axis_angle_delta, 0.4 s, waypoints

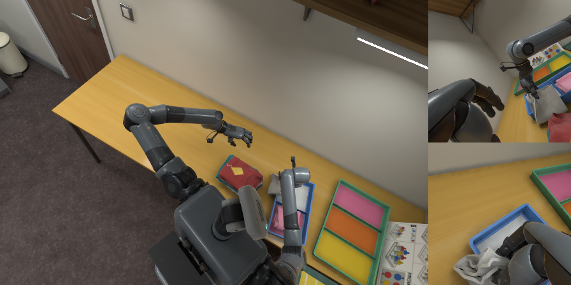R 587 -7 916, -21 41 -89, 73 -53 -42, 2, tips 14 39 122, 24 57 124, 6 59 124, -13 53 121. L 471 263 1061, 30 -36 -88, -57 68 -47, 59, tips 17 -9 123, 27 -84 125, 6 -85 124, -16 -85 121. Base. Camera -123 -32 2115, 40 32 -86, 76 -65 11

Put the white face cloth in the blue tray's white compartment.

right position: 3.2 -5.3 -4.1; rotation: -0.05 0.83 -0.56 6.1; gripper: 0.0; thumb: 0.8 3.4 -1.8; index: -0.2 -2.0 -1.0; middle: 0.0 -1.1 -0.5; ring: 0.0 -0.1 0.0
left position: 0.0 0.0 0.0; gripper: 5.9; thumb: 0.0 0.0 0.0; index: 0.0 0.0 0.0; middle: 0.0 0.0 0.0; ring: 0.0 0.0 0.0
base: 0.0 0.0 0.0
